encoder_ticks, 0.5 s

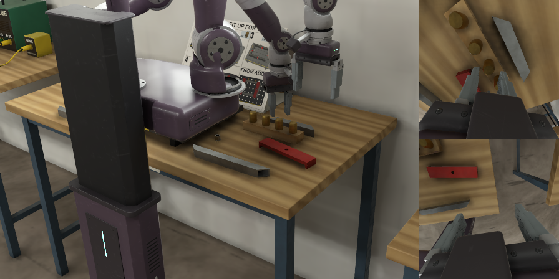R joints 41 -1 19 131 0 31 -41, 246 -352 1117, -1 1 -100, 0 -100 -1, 94. L joints -43 59 8 78 0 36 92, 413 -137 947, 0 1 -100, 76 -65 -1, 37. Torso joints 834. Base. Camera -872 -970 1603, 68 59 -44, 64 -77 -5
2513,2033,2270,3540,2043,2404,1586,94,1562,2716,2134,2939,2046,2455,3096,37,834,0,0,2048

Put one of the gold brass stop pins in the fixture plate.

2513,2034,2270,3539,2043,2405,1586,94,1560,2718,2138,2941,2041,2441,3105,37,834,0,0,2048
